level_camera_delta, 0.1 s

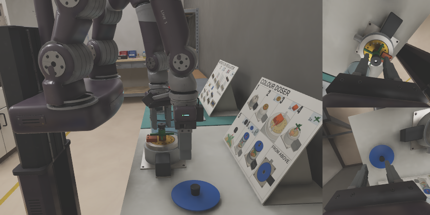R 45 281 562, -1 100 0, 0 0 100, 50. L -14 307 820, 1 100 0, -94 1 -33, 42. Base. Camera 443, -1 29 96, 100 5 0

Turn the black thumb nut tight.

R500500500 L500500500500519500477 B500500500
